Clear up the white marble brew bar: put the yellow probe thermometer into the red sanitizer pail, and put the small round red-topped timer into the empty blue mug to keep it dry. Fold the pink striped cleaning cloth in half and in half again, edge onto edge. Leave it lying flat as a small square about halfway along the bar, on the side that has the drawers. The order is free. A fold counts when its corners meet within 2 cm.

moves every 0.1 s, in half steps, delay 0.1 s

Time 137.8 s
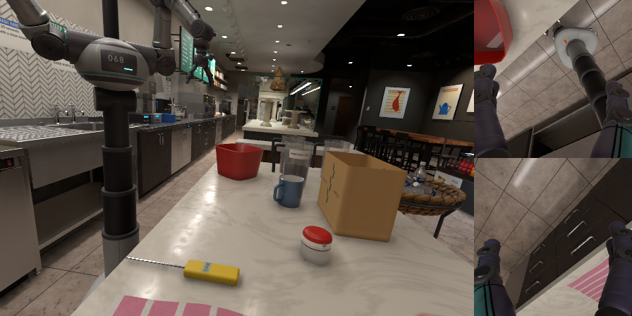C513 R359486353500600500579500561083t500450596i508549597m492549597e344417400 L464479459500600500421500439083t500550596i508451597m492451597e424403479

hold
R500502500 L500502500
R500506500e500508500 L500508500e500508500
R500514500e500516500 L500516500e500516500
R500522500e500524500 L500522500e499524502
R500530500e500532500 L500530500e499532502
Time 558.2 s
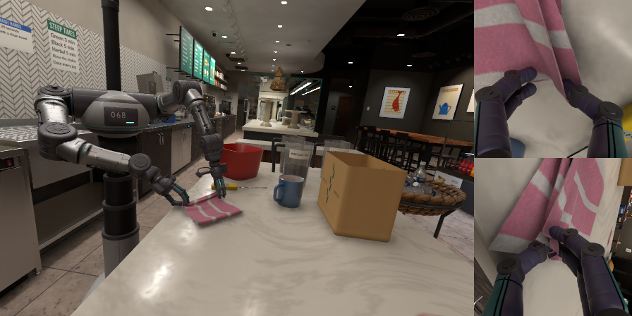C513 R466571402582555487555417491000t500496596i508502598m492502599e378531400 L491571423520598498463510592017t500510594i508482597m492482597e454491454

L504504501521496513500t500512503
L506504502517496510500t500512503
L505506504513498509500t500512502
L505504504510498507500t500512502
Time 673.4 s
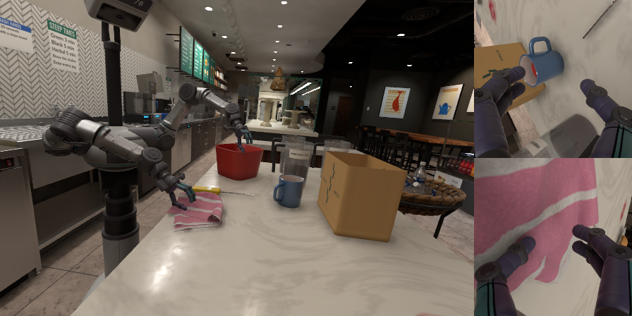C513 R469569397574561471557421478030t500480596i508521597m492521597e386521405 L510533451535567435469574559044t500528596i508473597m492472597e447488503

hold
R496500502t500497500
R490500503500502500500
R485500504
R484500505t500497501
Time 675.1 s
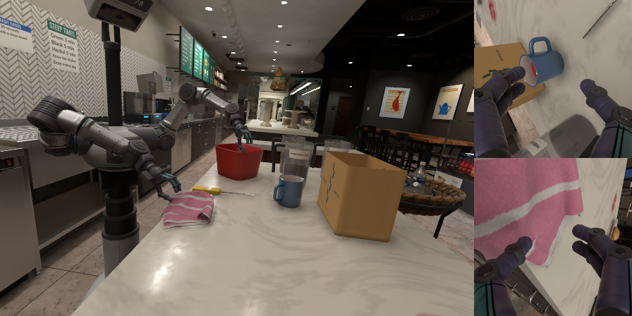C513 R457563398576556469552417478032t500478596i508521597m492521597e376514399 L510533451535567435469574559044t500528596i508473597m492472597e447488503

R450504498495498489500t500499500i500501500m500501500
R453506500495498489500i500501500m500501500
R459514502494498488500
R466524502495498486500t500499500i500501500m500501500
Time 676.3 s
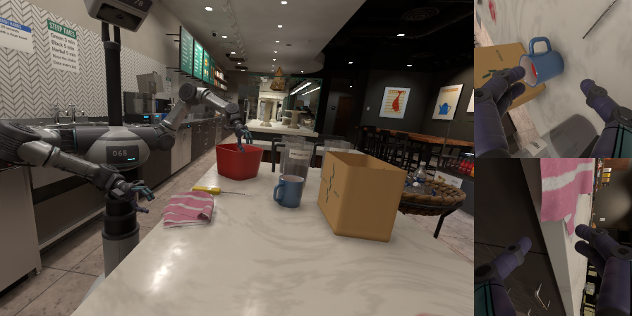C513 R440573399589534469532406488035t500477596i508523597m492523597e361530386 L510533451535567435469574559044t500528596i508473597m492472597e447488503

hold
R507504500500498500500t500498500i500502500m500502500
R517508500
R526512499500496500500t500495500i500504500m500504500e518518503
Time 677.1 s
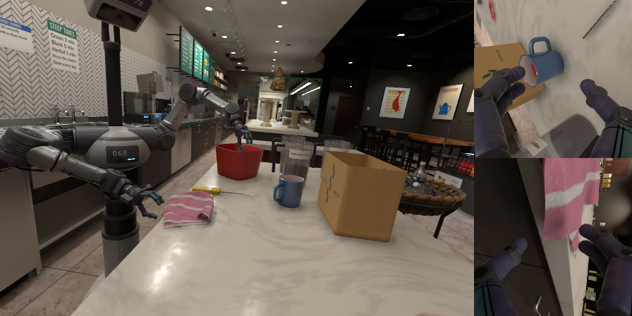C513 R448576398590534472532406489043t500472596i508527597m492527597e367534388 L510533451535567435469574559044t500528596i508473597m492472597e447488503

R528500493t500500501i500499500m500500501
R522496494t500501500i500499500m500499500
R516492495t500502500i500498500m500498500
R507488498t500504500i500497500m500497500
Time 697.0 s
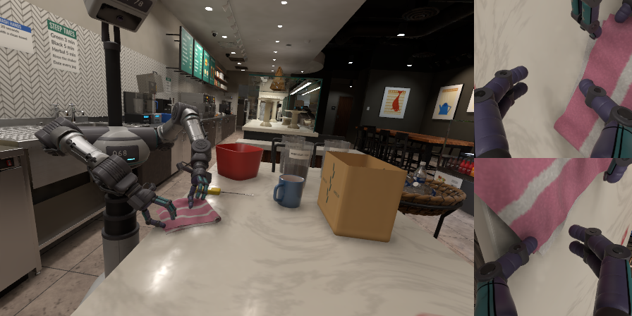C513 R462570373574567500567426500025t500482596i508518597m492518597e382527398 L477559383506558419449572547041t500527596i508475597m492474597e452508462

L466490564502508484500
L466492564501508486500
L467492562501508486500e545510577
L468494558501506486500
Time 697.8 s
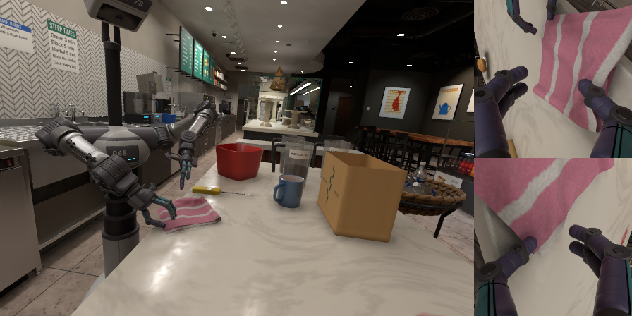C513 R462570373574567500567426500025t500482596i508518597m492518597e382527398 L462556408511556418472581552040t500526596i508475597m492474597e467507492

L463530530493510485500t500499500i500501500m500501500
L464532526493510485500t500496500i500503500m500503500
L466534522493508485500t500499500i500501500m500501500
L470528520494508488500
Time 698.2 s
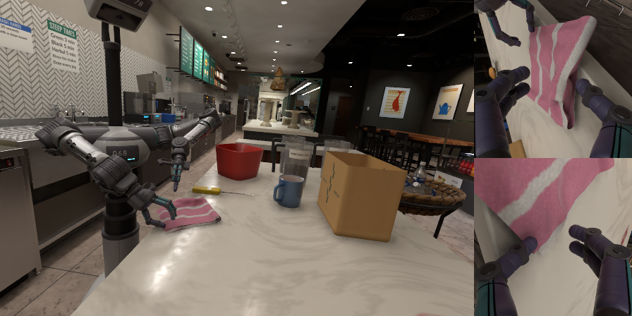C513 R462570373574567500567426500025t500482596i508518597m492518597e382527398 L454563415513551415487586549035t500523596i508477597m492477597e472516495

L477522515494506491500t500501500
L487512508
hold
hold
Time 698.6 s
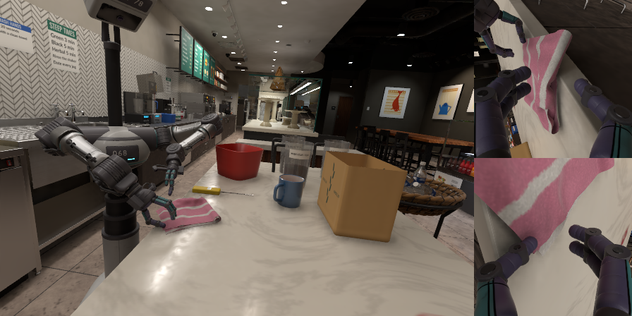C513 R462570373574567500567426500025t500482596i508518597m492518597e382527398 L450566418513547413493588546035t500523596i508477597m492477597e474520494

hold
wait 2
L500502497
hold
L501502498
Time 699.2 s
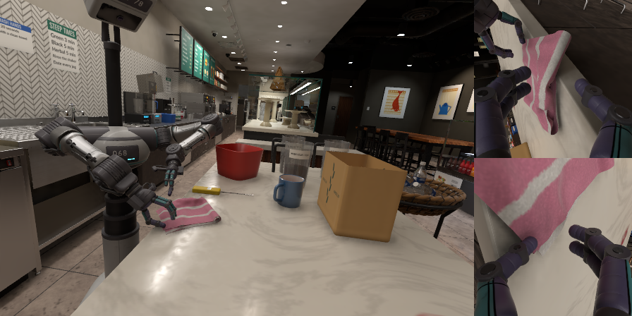C513 R462570373574567500567426500025t500482596i508518597m492518597e382527398 L450567417513547413493588547035t500524596i508477597m492477597e474520494

Rt500491502
hold
R502502501
R500496500500500497500
R497492500
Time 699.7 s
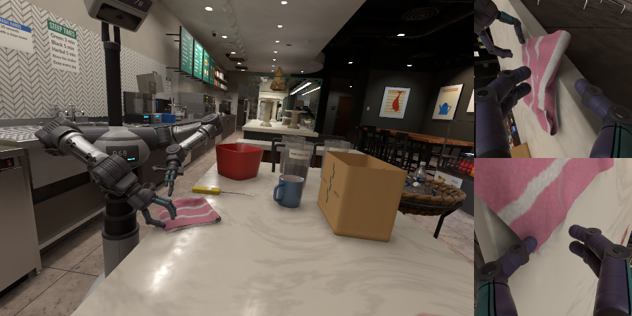C513 R462569373574567500567426500026t500481596i508518597m492518597e382527398 L450567417513547413493588547035t500524596i508477597m492477597e474520493

R490486503500498493500
R482484504500496490500i500501500m500501500
R470490508502492484500t500497500
R456500513504488478500t500503499i500502500
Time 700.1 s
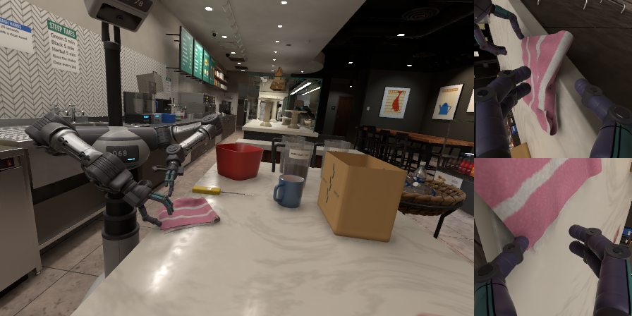C513 R459567374578562502562422502033t500474598i508518597m492518597e378524396 L450567417513547413493588547035t500524596i508477597m492477597e474520493

R449504515502486474500t500506499i500501500m500501500
R448506517502486474500t500502499i500497500m500497500
R449508515502486474500t500503499i500501500m500501500
R451510516502486474500m500502500
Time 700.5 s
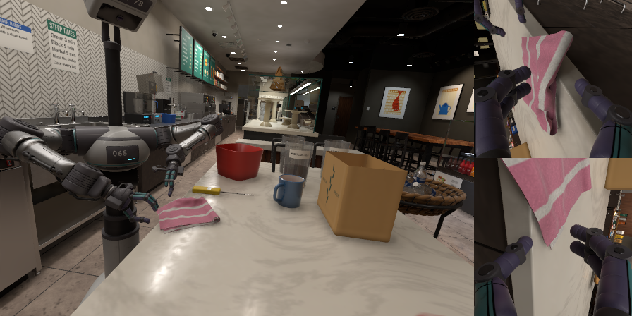C513 R447568377589545513544411505029t500477596i508518597m492518597e358531385 L450567417513547413493588547035t500524596i508477597m492477597e474520493

R455518517503484475500
R460528518506484475500t500500499i500502500
R464536516507484473500t500499500
R467538515506486475500t500499500m500501500
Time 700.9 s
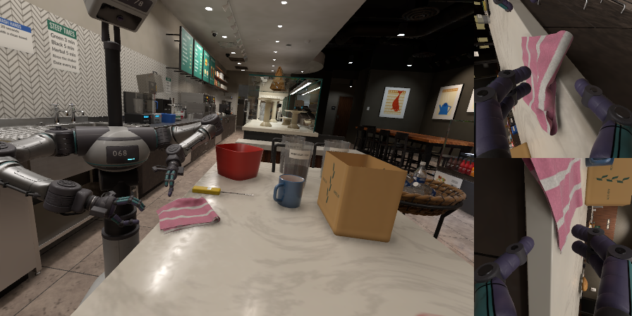C513 R439573381593526524526404506031t500478596i508520597m492520597e346547383 L450567417513547413493588547035t500524596i508477597m492477597e474520493

R473534513504488478500i500501500
R480528510503490482500
R488516506
R495504504502498497500
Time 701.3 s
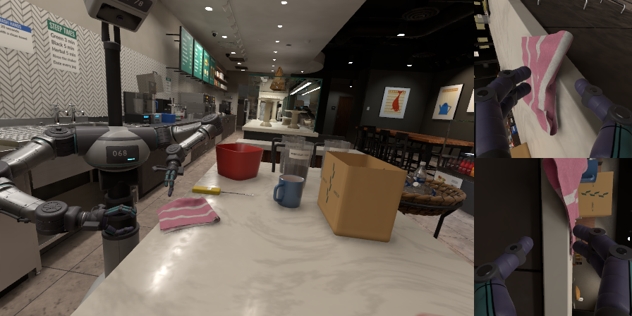C513 R434579383594514531513401504032t500478596i508521597m492521597e343558385 L450567417513547413493588547035t500524596i508477597m492477597e474520493

hold
R502500501500500500500
R502500504
R501504518500496500500
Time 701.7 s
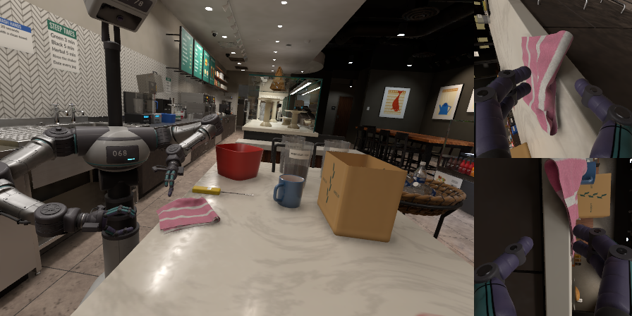C513 R434579383594514531513401504032t500478596i508521597m492521597e343558385 L450567417513547413493588547035t500524596i508477597m492477597e474520493

R500510534500492500500
R501512543500490500500
R500510540500492500500
R500506524500494500500
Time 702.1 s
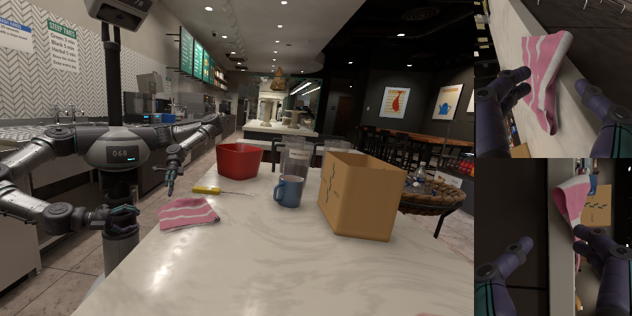C513 R434581391592514537513401505032t500478596i508521597m492521597e342559386 L450567417513547413493588547035t500524596i508477597m492477597e474520493

R500502510
hold
hold
R499494492499500502500 L496506492500494500500i500499500e500508483
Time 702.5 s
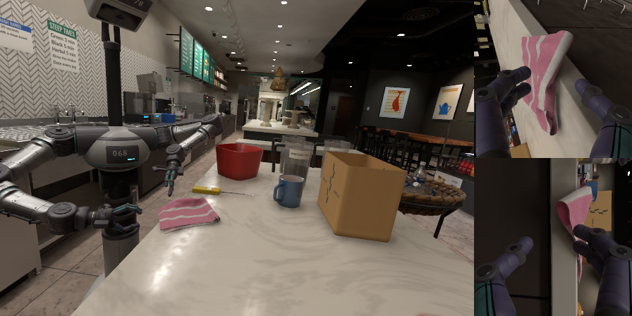C513 R434581392591514538513401505032t500478596i508521597m492521597e343560386 L450567417513547413493588547035t500524596i508477597m492477597e474520493

R499490482498498503500 L492512484500486500500t500501500i500498500m500499500e497512460
R498488472499496504500 L489520477501480498500
R499484467499494504500 L487524473500474500500t500502500m500498500
R498482466498494506500 L486526472500472500500i500499500
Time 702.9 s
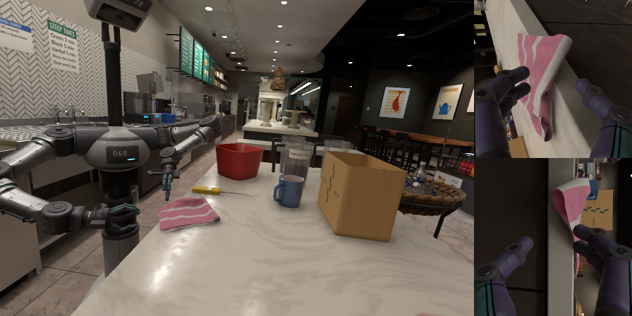C513 R434579387590517540515401506032t500478596i508521597m492521597e344556385 L448571413525547415487588546037t500524596i508476597m492476597e472522482

R499482467496494505500 L485524469500472500500i500499500m500498500
R500486470498494503500 L485524469498472499500t500502500i500498500m500498500
R499490477499496504500 L487524471498474499500
R499494487 L494518474500480500500
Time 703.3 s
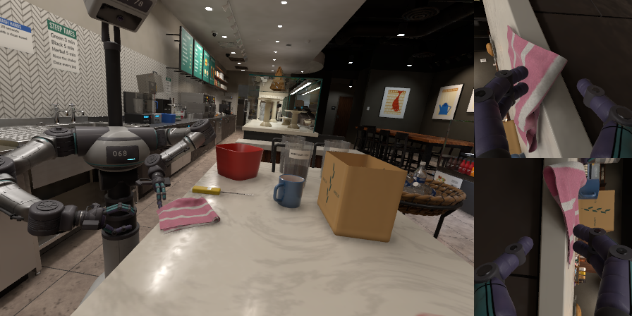C513 R434576381588520544518402509032t500478596i508521597m492521597e347553384 L446576406541547422478588541041t500526596i508475597m492475597e466526467

R500496497 L502510477500488500500
L509504477
L514500478
L514498481
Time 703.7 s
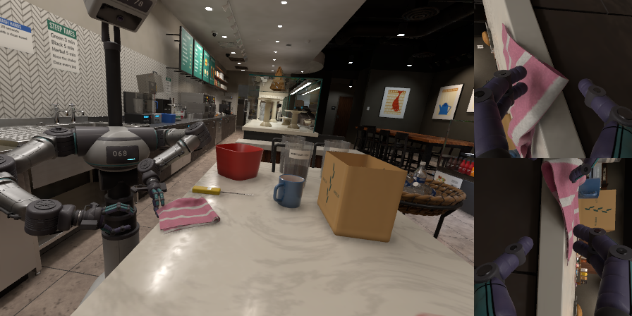C513 R434575381588521544519402509032t500478596i508521597m492521597e347552384 L447578401545547424476588540042t500527596i508474597m492474597e464528463

L512494484t500498500i500502500m500502500
L505488489t500496500i500503500m500503500
L500480497t500488498i500509499m500509499
L498478503t500498500i500502500m500502500
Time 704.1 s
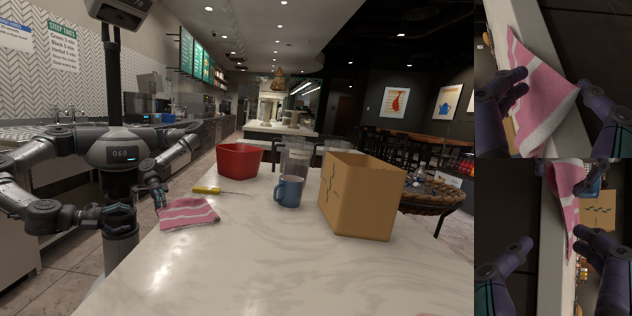C513 R434575381588521544519402509032t500478596i508521597m492521597e347552384 L449576399545547424476588540038t500524596i508476597m492476597e464527463

L498478503t500497500i500504500m500504500e504492508
L498480503t500495499i500505499m500505499
L498484503t500499500i500501500m500501500
Lt500496500i500503500m500503500
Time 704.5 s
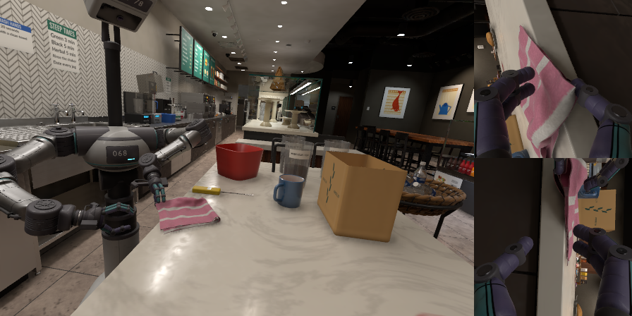C513 R434575381588521544519402509032t500478596i508521597m492521597e347552384 L448572399545547424476588540025t500518595i508482596m492482596e464525465

Lt500502501i500499501m500499501
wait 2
Lm500499500
Lt500501500
L500498500
L499498502
hold
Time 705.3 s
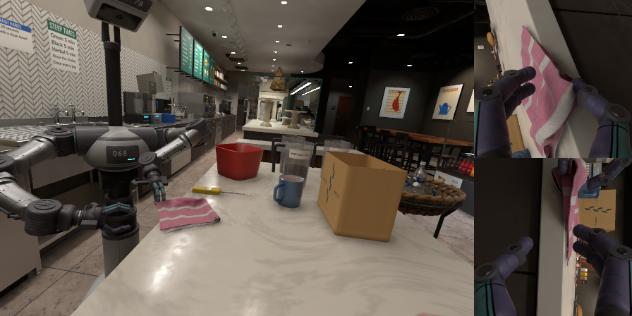C513 R434575381588521544519402509032t500478596i508521597m492521597e347552384 L448571400545547424476588540028t500520596i508481597m492481597e464524465

hold
hold
L504498501t500497499i500502499m500502499
L506496502t500492498i500506499m500506499
L508494503t500497500i500502500m500503500
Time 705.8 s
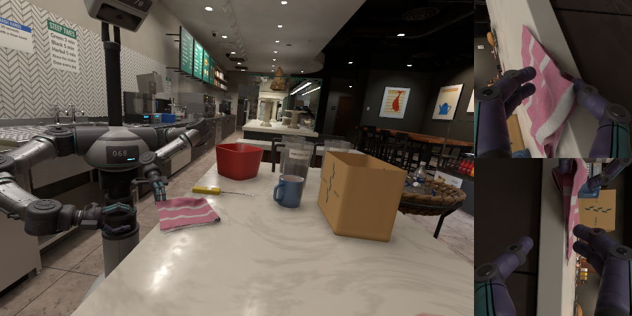C513 R434575381588521544519402509032t500478596i508521597m492521597e347552384 L449571400545547424476588540024t500517595i508483596m492482596e465523466

L508496503t500497500i500503500m500503500
L505498504t500501501i500500501m500500501
L502500504t500498500i500502500m500501500
L500502503t500494498i500505499m500505499
